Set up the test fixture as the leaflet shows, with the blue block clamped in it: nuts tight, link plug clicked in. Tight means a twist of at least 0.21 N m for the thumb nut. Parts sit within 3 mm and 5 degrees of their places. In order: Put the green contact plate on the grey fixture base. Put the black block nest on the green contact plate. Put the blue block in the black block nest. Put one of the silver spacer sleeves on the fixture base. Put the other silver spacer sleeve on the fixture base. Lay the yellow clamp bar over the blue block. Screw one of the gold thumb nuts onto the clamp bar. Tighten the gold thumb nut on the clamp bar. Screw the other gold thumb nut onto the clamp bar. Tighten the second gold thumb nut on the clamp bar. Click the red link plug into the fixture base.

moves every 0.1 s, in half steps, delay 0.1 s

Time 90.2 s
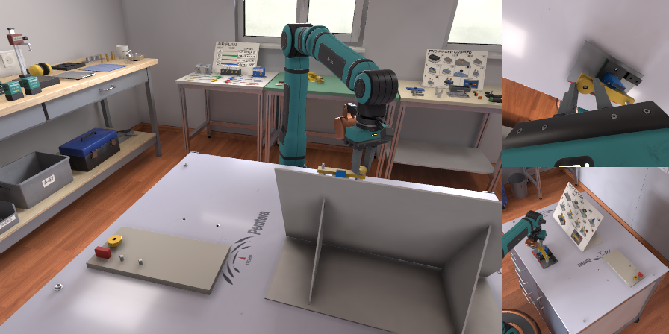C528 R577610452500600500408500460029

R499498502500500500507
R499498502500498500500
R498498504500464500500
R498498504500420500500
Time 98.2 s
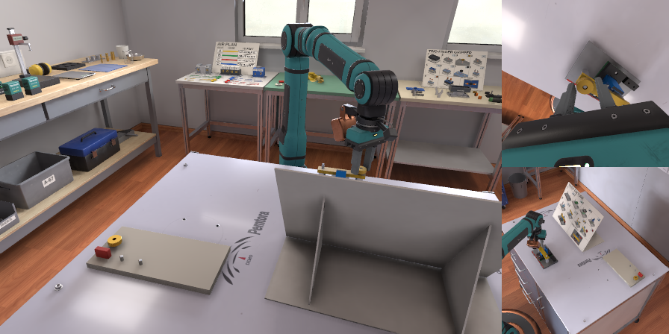C528 R577610452500600500418500443036

R500498503500346500500
R499498503500344500500
R499498503500344500500
R498498502498342500500
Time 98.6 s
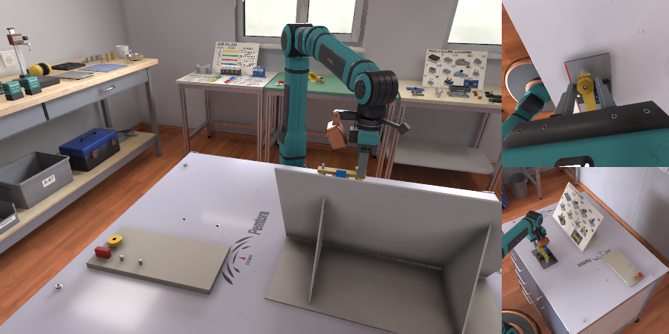C528 R577610452500600500482500402036

R500498502498342500500
R500496502498342500500
R499496502500344500500
R499498502500344500500
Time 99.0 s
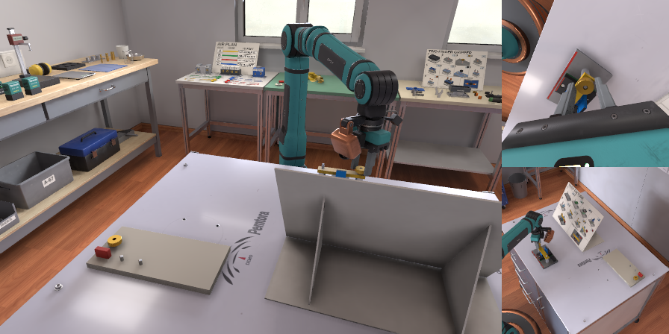C528 R577610452500600500560500420036

R500498503500344500500
R499498503500342500500
R499498503500342500500
R498498502500342500500
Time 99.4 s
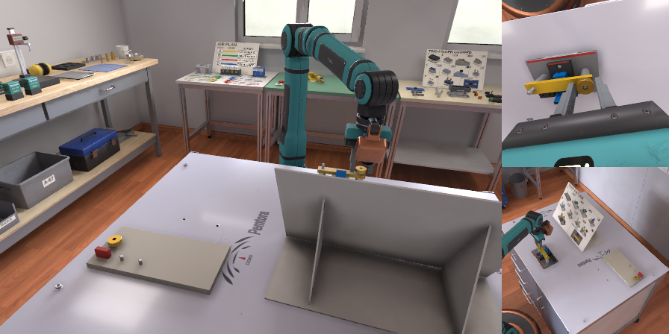C528 R577610452500600500599500489036

R500498502500344498500
R499496502501344498500
R499496502500344500500
R499498502500344500500
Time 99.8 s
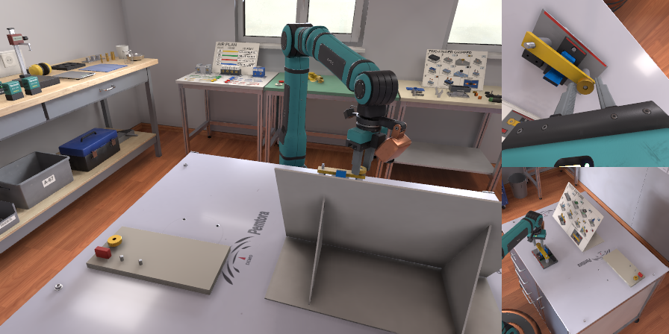C528 R577610452500600500576500565036

R500498503500344500500
R499498503500344500500
R499498502500342500500
R498498502500342500500
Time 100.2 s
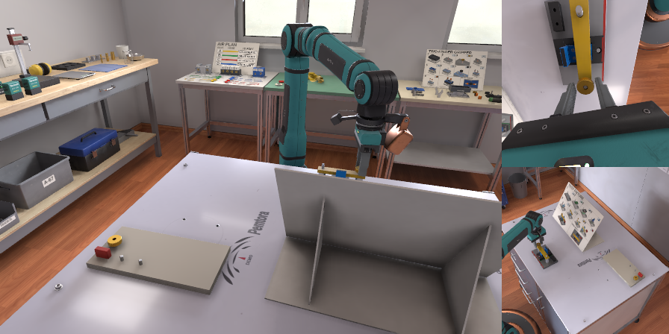C528 R577610452500600500505500600036

R500498502500342500500
R499498502500344500500
R501498503500346500500
R500496503500368500500
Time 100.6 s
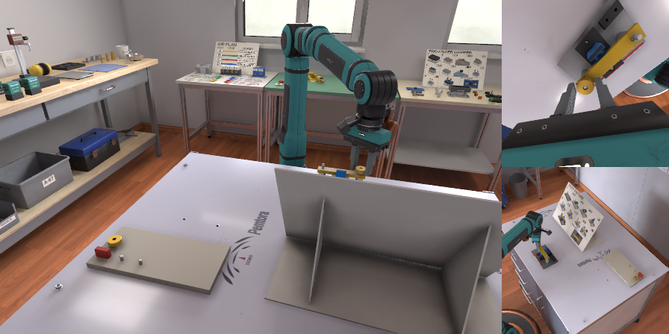C528 R577611452500600500430500571036

R499496503500394500482
R499496503500434500500
R499498502501464502500
hold
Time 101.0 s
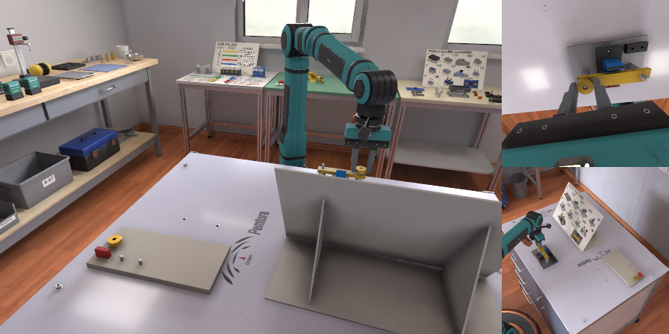C528 R577610452501600500402501518029

R498498502500500500500
R498498502500540500500
R498498502500586500500
R498498502500626500500
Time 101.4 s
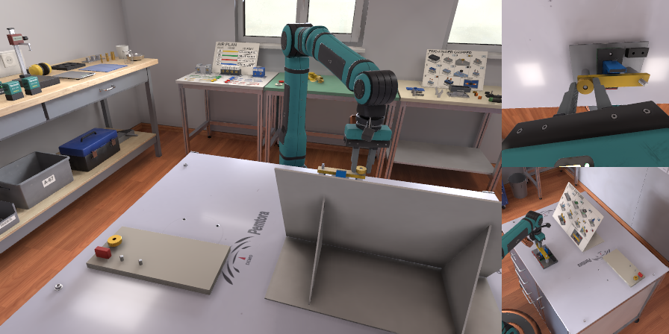C528 R577610452500600500401500515029

R499498502500646500500
R499498503500652500500
R498498501500656500500
R499498501500656500500
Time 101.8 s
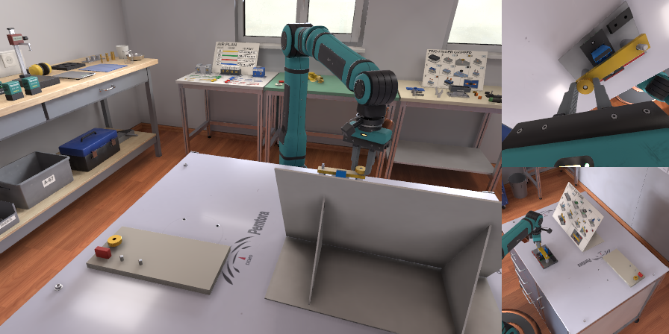C528 R577610452500600500433500574029

R499498502500658500500
R499498502500656500500
R498498502500656500500
R498498502500656500500
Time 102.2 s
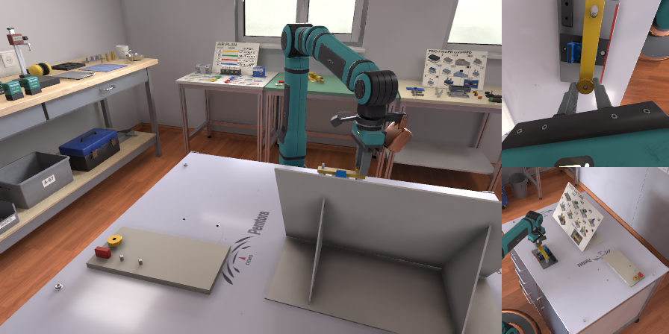C528 R577610452500600500508500600029

R499498502500658500500
R499498503500658500500
R498498504500658500500
R497498503500656500500
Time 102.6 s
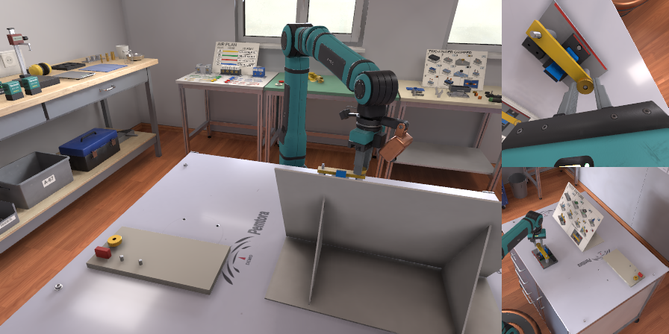C528 R577611452500600500578500563029

R498498504500656500500
R499498504500656500500
R500498502500658500500
R498498502500658500500
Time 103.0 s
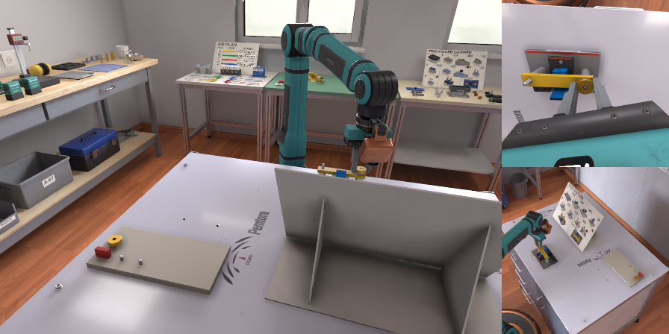C528 R577611452500600500599500486029

R499498503500658500500
R499498503500656500500
R500498503500656500500
R499498502500656500500
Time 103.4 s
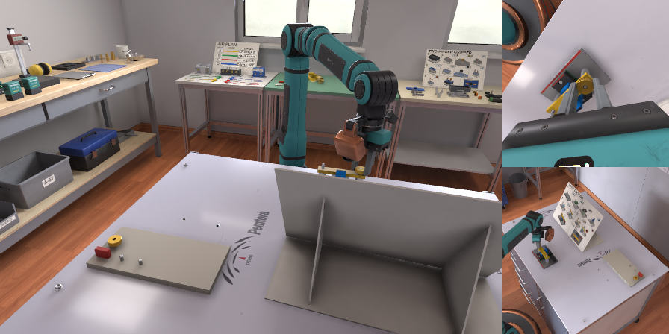C528 R577611452500600500557500418029

R499498502500658500500
R500498502500658500500
R500498502500658500500
R498498502500656500500
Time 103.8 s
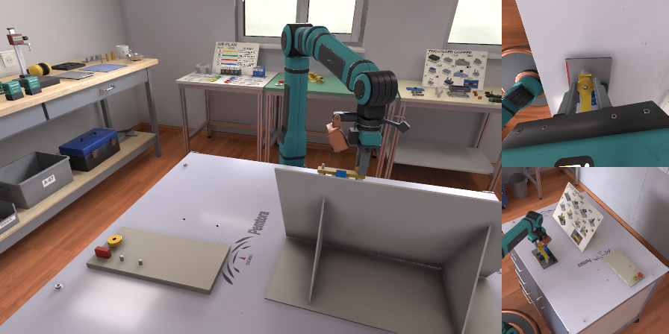C528 R577611452500600500479500402029

R499498503500640500500
R500498503500614500500
R499498501500578500500
R499498502500544500500
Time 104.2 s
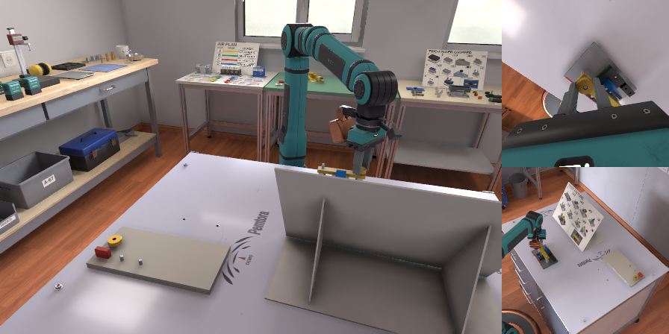C528 R577611452500600500418500443029

hold
R499498502
hold
hold
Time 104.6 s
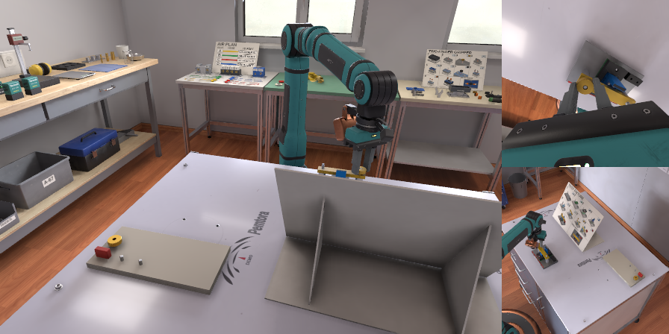C528 R577611452500600500409500460029

R499498502500500500510
R499498502500500500507
hold
R499498502500472500500
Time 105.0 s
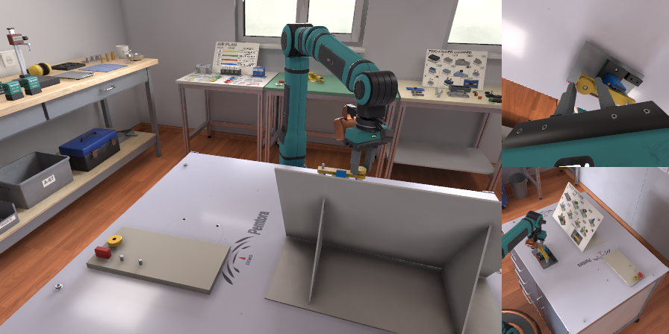C528 R577611452500600500408500460036

R499498502500430500500
R499498502500386500500
R499498502500360500500
R500496503500350500500
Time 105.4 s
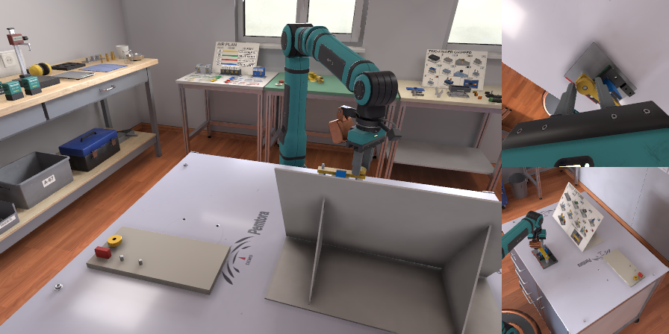C528 R577611452500600500428500431036

R500496503500346500500
R499496503498346501500
R499498503498344501500
R498498504498346500500
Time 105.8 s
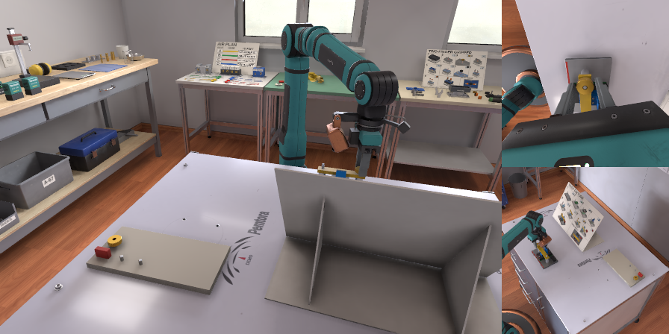C528 R577611452500600500499500400036

R500498504500344500500
R499498502500346500500
R499498502500344500500
R499498502500346500500
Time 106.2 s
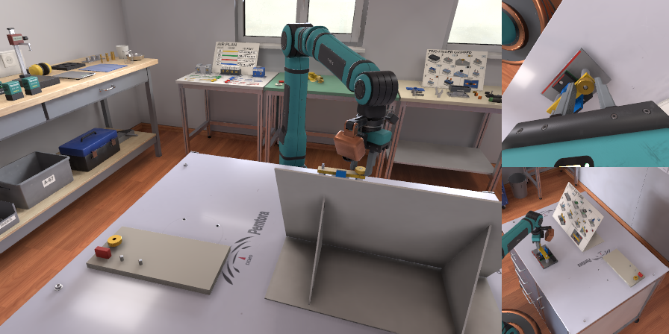C528 R577611452500600500572500430036

R500498503499344498500
R499496503499344498500
R499498502499344498500
R498496502500346500500
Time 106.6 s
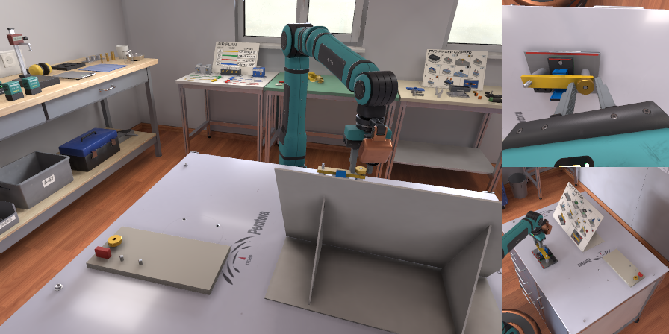C528 R577611452500600500600500504036

R500498502500346500500
R499498502500346500500
R501498503500346500500
R500498503500364500500
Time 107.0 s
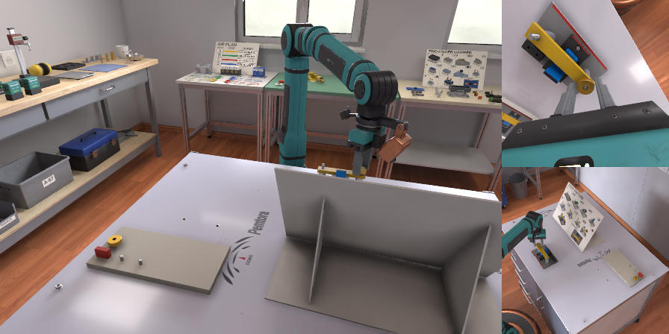C528 R577611452500600500566500575036

R500498503500390500483
R499498503500428500500
hold
R498498502
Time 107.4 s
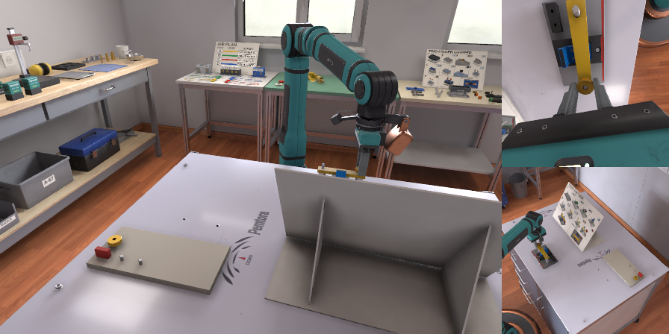C528 R577611452500600500515500599029

R498498502500498500500
R498498502500536500500
R498498502500580500500
R498498502500622500500
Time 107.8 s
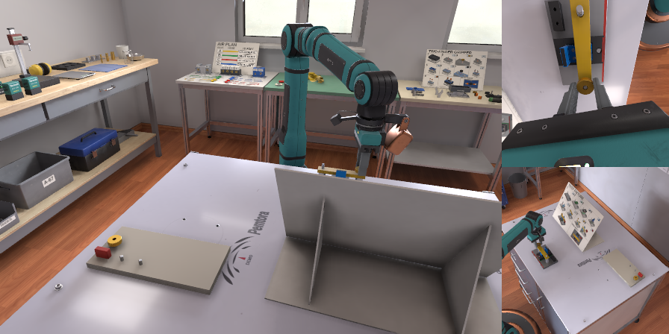C528 R577611452500600500518500598029

R499498502500644500500
R499498503500652500500
R500498503500656500500
R499498501500656500500
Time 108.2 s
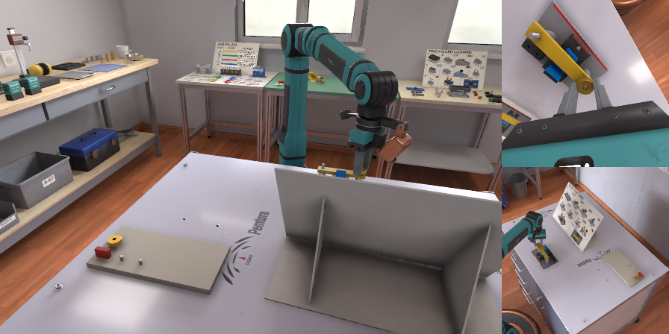C528 R577611452500600500579500562029

R499498502500658500500
R499496502500656500500
R500496502500658500500
R498496502500656500500
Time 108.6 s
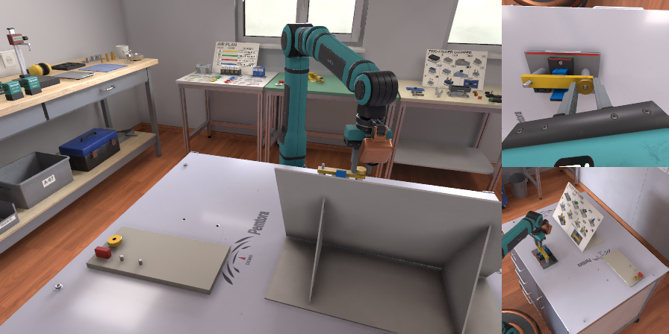C528 R577611452500600500599500484029

R499496502498658501500
R499496503498656501500
R498496501500656500500
R499496502500656500500
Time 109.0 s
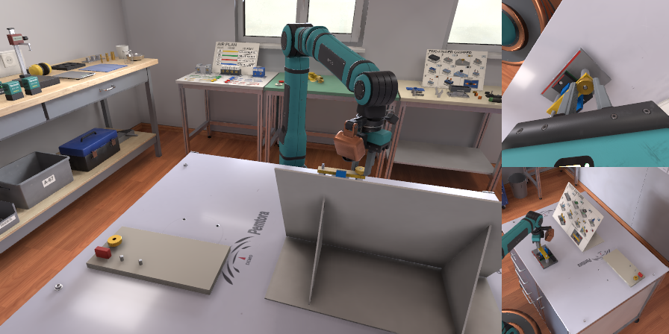C528 R577611452500600500556500417029

R499496502500658500500
R499496502500654500500
R500496502500632500500
R500496502500604500500
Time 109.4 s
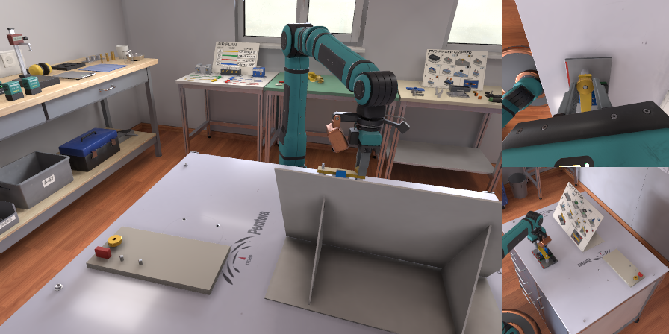C528 R577611452500600500480500402029

R499498502500566500500
hold
hold
hold
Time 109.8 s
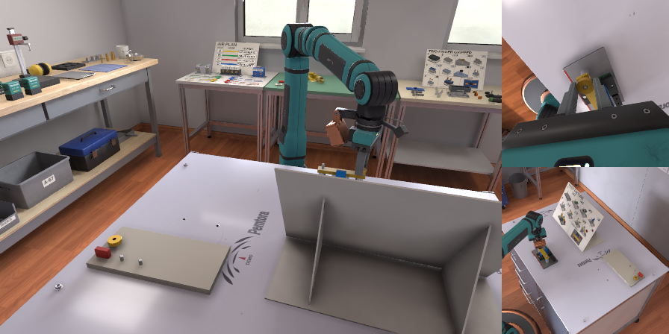C528 R577611452500600500446500416029

hold
hold
R499498503500522500500
R499498503500540500500
R499498503500548500500
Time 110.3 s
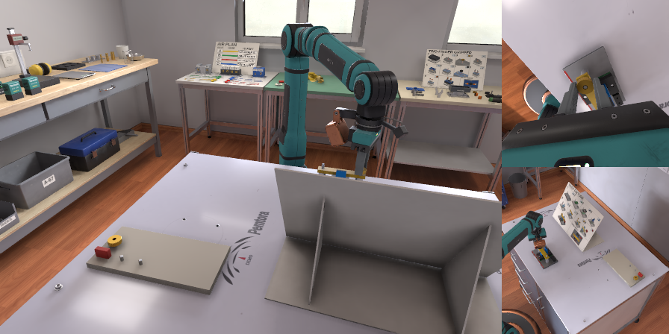C528 R577611452500600500444500417028

R498498501500542500500
R498498501500530500500
hold
hold
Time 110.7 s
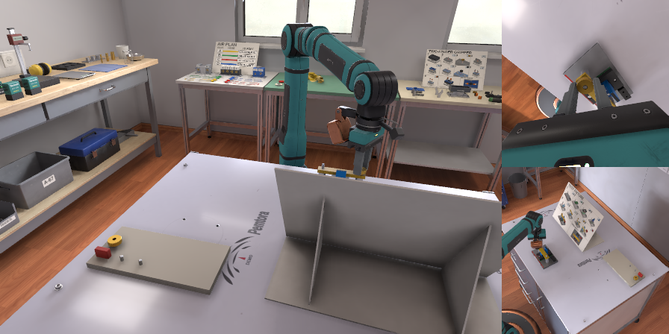C528 R577611452500600500428500431029

hold
hold
R499498501499502499510
R499498501499502499508
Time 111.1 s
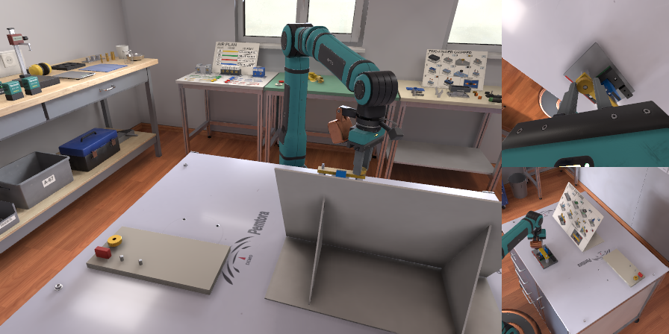C528 R577611452500600500426500433029

hold
R500496503
hold
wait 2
R493474499500496500505
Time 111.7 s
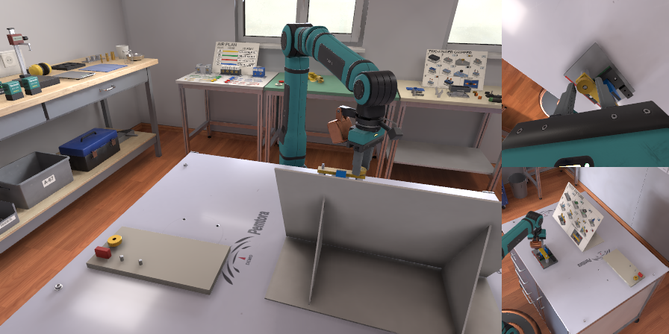C528 R577611452500600500425500434037

R478452494500488500500
R439442481500468500500
R400448467500446500500
R361466453500426500500
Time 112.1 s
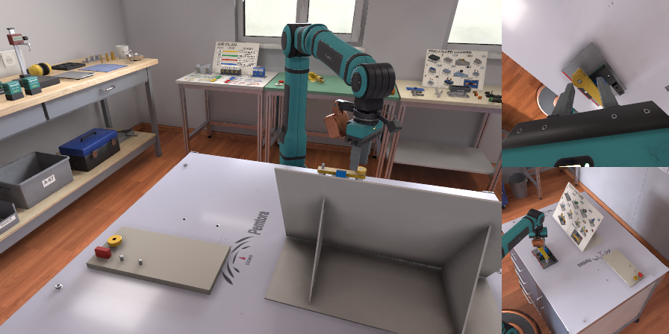C528 R573605450501600500431500428042

R338482446498414501500
R325492441498408501500
R320498440499406503500
R317498439499404503500
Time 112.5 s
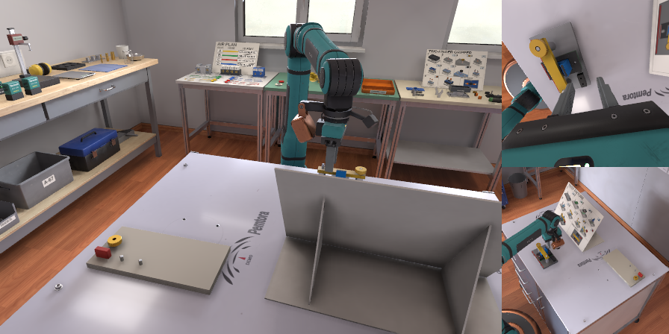C528 R550602442501600500468500405042

R318498440499404502500
R318498439498404502500
R317498439498404502500
R318500438498402502500
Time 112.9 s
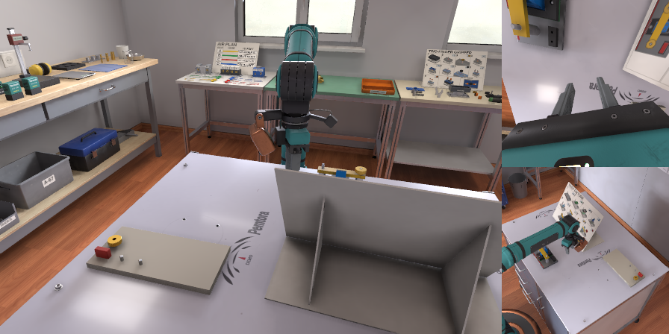C528 R523602433501600500517500401042

R317500438500402502500
R318500438499402502500
R319500440499404502500
R319498438499404502500
